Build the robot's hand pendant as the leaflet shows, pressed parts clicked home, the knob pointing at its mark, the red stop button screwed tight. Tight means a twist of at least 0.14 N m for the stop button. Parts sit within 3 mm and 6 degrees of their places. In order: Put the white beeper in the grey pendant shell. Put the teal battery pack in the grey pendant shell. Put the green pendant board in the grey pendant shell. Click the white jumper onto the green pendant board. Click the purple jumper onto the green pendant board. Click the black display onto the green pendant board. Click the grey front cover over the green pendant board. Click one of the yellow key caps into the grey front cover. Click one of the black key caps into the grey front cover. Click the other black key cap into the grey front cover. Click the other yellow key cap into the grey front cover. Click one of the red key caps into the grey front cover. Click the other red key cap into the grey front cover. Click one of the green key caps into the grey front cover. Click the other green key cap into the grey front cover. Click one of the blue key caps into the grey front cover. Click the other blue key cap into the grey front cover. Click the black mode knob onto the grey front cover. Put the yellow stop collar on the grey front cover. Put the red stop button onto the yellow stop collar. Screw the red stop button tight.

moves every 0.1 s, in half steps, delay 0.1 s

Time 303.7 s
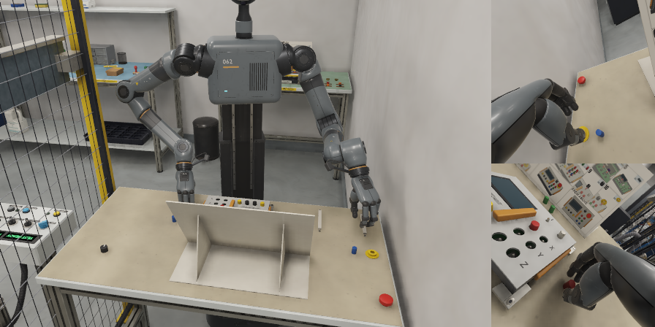C527 R444708571501600500508500400020t517528623i525565625m506564624r487540567e379616641 L589682505499600499466500594035t517479623i526428625m506428625r487460566e583645618

Rt500503500i500495500m500495500
Rt500503500i500495500m500495500
Rt500503500i500495500m500495500
Rt500503500i499495500m500495500
Rt500499500m500501500
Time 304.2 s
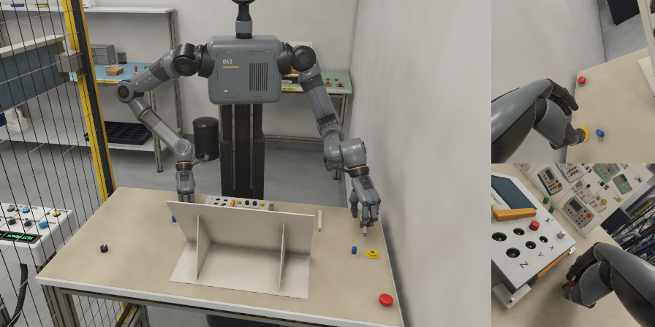C527 R444708571501600500508500400010t517531623i524558625m506558625r487540567e379615641 L589682505499600499466500594035t517479623i526428625m506428625r487460566e583645618

Rt500508498i500496498m500497498r500500499
Rt502518495i499493497m500493496r500500497
Rt502518494
Rt502516495i499492497m500492497r500500497
Rm500491496r500500497
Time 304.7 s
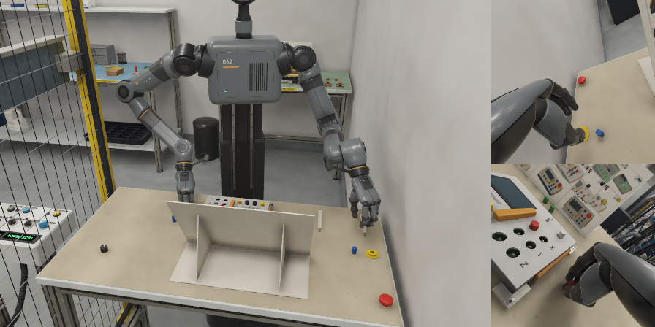C527 R444708571501600500508500400007t517533623i524556625m506557624r487540565e379615641 L589682505499600499466500594035t517479623i526428625m506428625r487460566e583645618

Rr500500497
Rr500500497
hold
Rt502516495i499491497r500500497
hold
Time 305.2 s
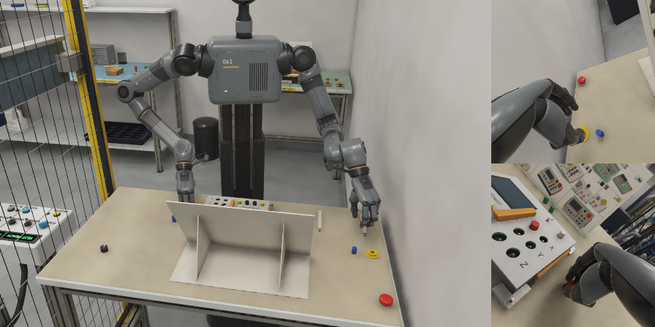C527 R444708571501600500508500400007t517533623i524556625m506557624r487540560e379615641 L589682505499600499466500594035t517479623i526428625m506428625r487460566e583645618

Rt502517495m500491496r500501498
R500498500t502518494i499490496m500490496
R500494500r500501499
R498488499r500501499
R498484499
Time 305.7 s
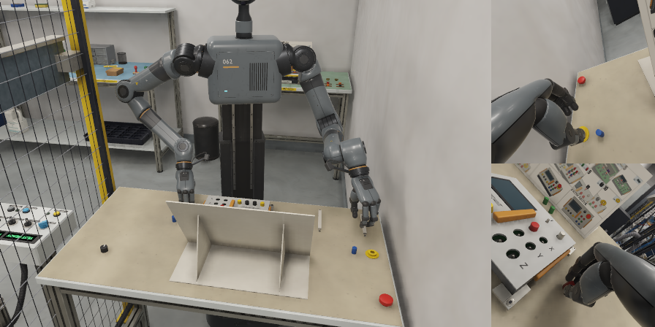C527 R445708571501600500508500400006t517533623i524555625m506556625r487541557e379615641 L589682505499600499466500594035t517479623i526428625m506428625r487460566e583645618

R500474500t502519493m500490495r500501499
R504460500
R516456494t502520493i499490496
R533464488
R548476484
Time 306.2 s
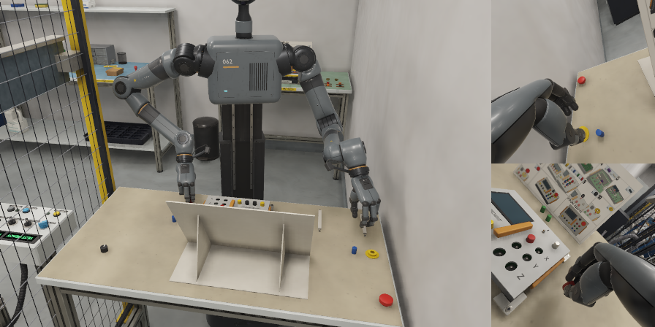C527 R447699570501600500508500400006t517533623i524555625m506556625r486542556e377611640 L589682505499600499466500594035t517479623i526428625m506428625r487460566e583645618

R554486482t503521492i499489495m500489494e521546477
R556496481
R559500480t503522491
R556502481
R553502484
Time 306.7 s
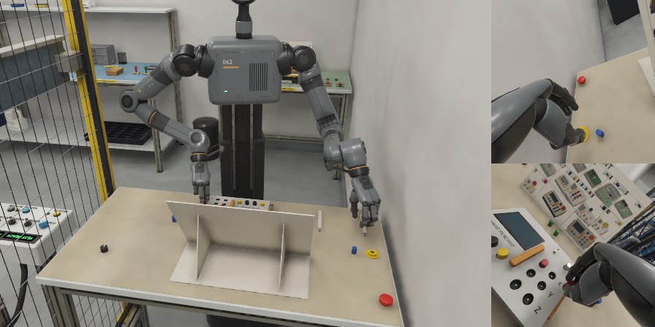C527 R462696565500600500508500400006t517534623i524556624m506556625r486542556e383624635 L589682505499600499466500594035t517479623i526428625m506428625r487460566e583645618

R542504490
R525504493
R510508498
R499510502
R497508501
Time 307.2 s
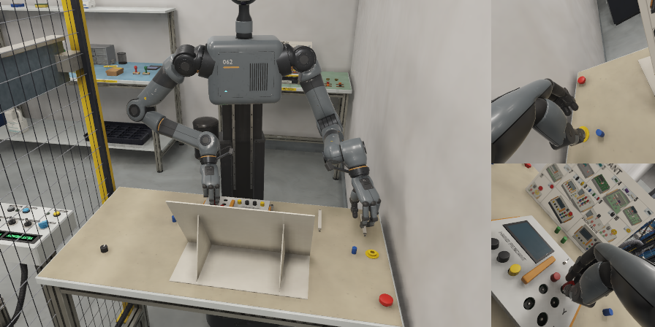C527 R469698563500600500508500400006t517534623i524556624m506556625r486542556e390632632 L590682505499600499466500594035t517479623i526428625m506428625r487460566e584645618

R499508502e500498496
R500506500
hold
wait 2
R500500500
R500502500
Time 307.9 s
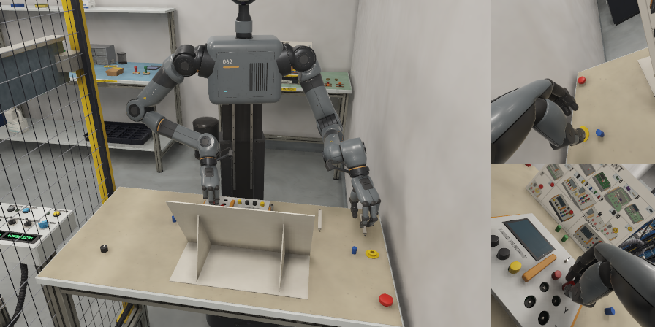C527 R469700563501600500508500400006t517534623i524556624m506556625r486542556e390632632 L589682505499600499466500594035t517479623i526428625m506428625r487460566e583645618

R501504498
R501504498
R500504500
hold
R499502502
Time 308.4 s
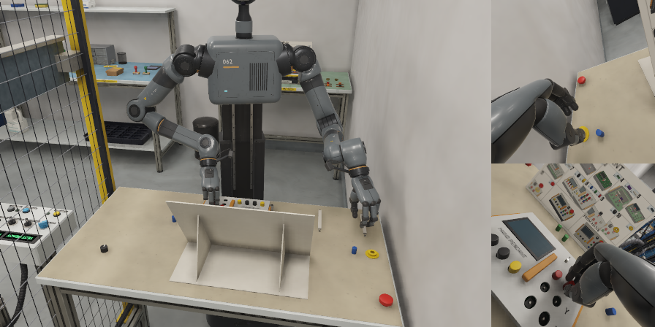C527 R469701563501600500508500400006t517534623i524556624m506556625r486542556e390632632 L589682505499600499466500594035t517479623i526428625m506428625r487460566e583645618

hold
Rt502521493m500488494
hold
Rt503525490i499487495m500486493
R498502499t504532486i499484493m500483491
Rt504532484i499483492m500483490
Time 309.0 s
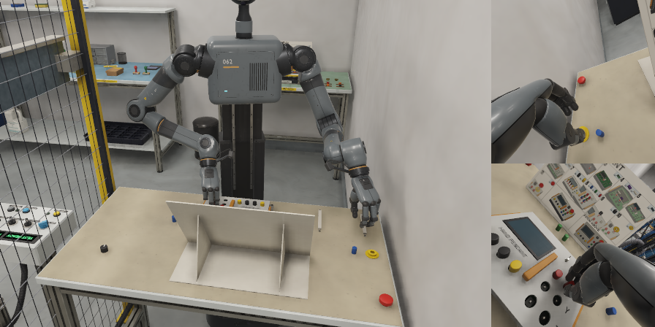C527 R469701563501600500508500400006t517534623i524555624m506556625r486542556e390632632 L589682505499600499466500594035t517479623i526428625m506428625r487460566e583645618

R498504499
R498506499t504532485
R500506500
R500504500
hold
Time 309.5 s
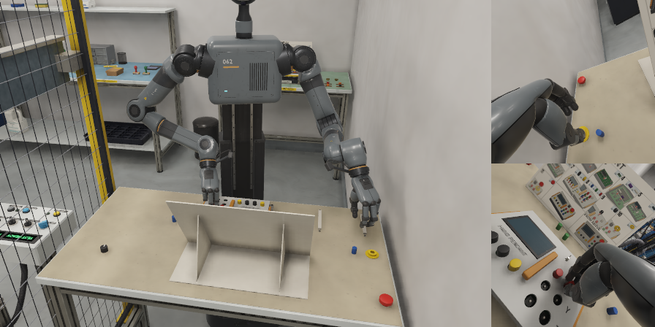C527 R469702563501600500508500400005t517534623i524555624m506556625r486542556e391632632 L589682505499600499466500594035t517479623i526428625m506428625r487460566e583645618

R500502500
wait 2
R500504500
R500506500
R500508500
R500510500
R500512500
R498512499
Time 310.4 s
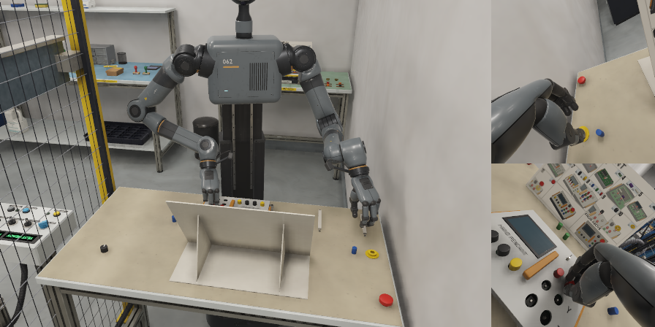C527 R469703563501600500508500400005t517534623i524555624m506556624r486542556e391633632 L589681505499600499466500594035t517479623i526428625m506428625r487460566e583645618

R498514499
hold
hold
R498506499
R498500499
R500496500
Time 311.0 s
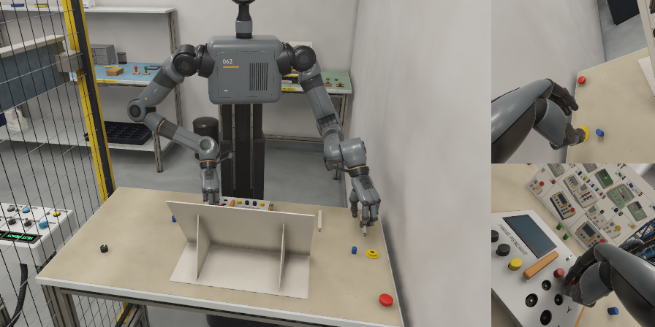C527 R469703563501600500508500400005t517534623i524555624m506556624r486542556e391633632 L589682505499600499466500594035t517479623i526428625m506428625r487460566e583645618

R500494500
hold
R500496500
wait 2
Rt502517494i499492497m500491495
Rt500501500i500500501m500499500
Rt500499500i500501500m500501500
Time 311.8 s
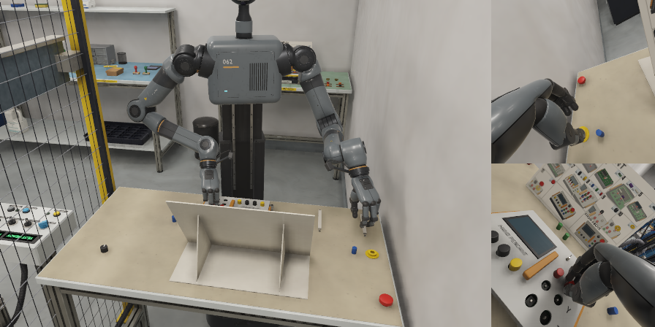C527 R469702563501600500508500400005t517534623i524555624m506556625r486542556e391633632 L589682505499600499466500594035t517479623i526428625m506428625r487460566e583645618

Rt500499500i500501500m500502500
Rt500499499i500502499m500502499
Rt500499499i500503499m500503499
R500500500t500498500m500503500
Rt500498500i500502500
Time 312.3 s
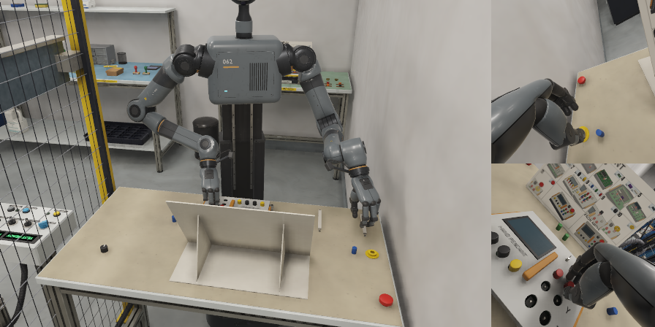C527 R469702563501600500508500400012t517531623i525558624m506559624r486542556e391633632 L589682505499600499466500594035t517479623i526428625m506428625r487460566e583645618

R500498500t500500501i500503500m500502500r500499503
R499492502r500498506
R499488502t500500501i500504500m500503500r500498508
R500486500i500503501
R500490500r500500504
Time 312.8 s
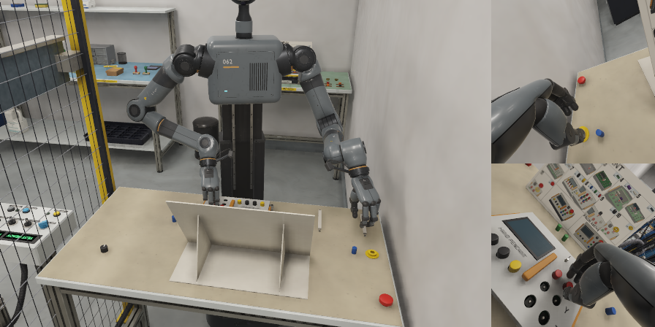C527 R469700563501600500508500400017t517530624i525562624m506563624r487540562e390632632 L589682505499600499466500594035t517479623i526428625m506428625r487460566e583645618

R500496500
Rr500500502
hold
hold
R502492495t500498500i500502500m500502500
R508488486
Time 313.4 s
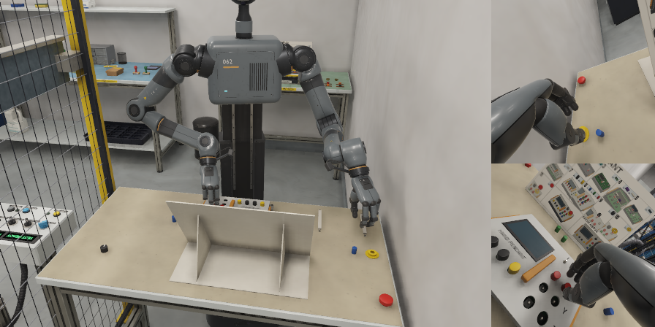C527 R469699563501600500508500400019t517529624i525565625m506565624r487540567e390632632 L589682505499600499466500594035t517479623i526428625m506428625r487460566e583645618

R517490466500496500500t500497500i500503500m500503500e510512467
R523496447500494500500i500501500m500501500
R528500436500492500500t500498500i500502500m500502500
R530504432500490500500
R532504433500490500500t500497500i500503500m500503500e527516438
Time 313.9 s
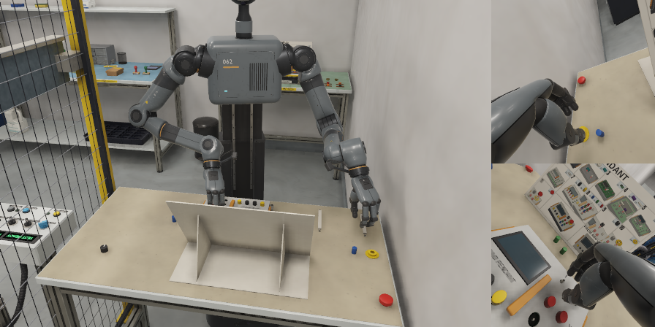C527 R475697551500600500513500401026t517526624i525568625m506568624r487540567e394636624 L589682505499600499466500594035t517479623i526428625m506428625r487460566e583645618

R533504434500490500500t500498500i500501500m500501500
R533504434500490500500t500497500i500503500m500502500
R532502433500492500500i500501500
R527500438498492499500t500498500i500503500m500503500
R523498447498492499500i500501500m500502500
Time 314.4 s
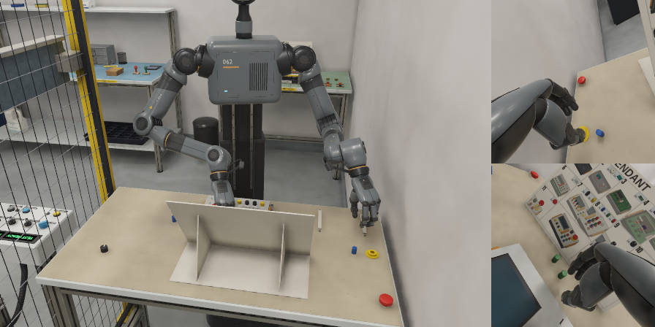C527 R483699532500600501522501402032t517523624i526571625m506571625r487540567e402640607 L589682505499600499466500594035t517479623i526428625m506428625r487460566e583645618

R515498465t500498500i500501500e513496466
R509498480500498500500
R503500493
hold
hold
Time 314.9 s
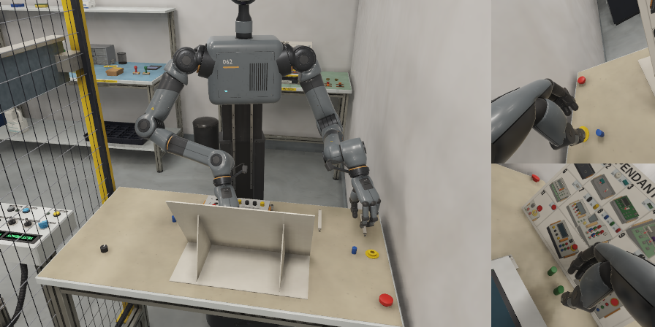C527 R487699526500600501525501403035t516521624i526572625m506572625r487540567e406639600 L589682505499600499466500594035t517479623i526428625m506428625r487460566e583645618

R499504502
R499512502
R499520502
R500526500t500503500i500497500m500497500
R500530500t501506499m500498500
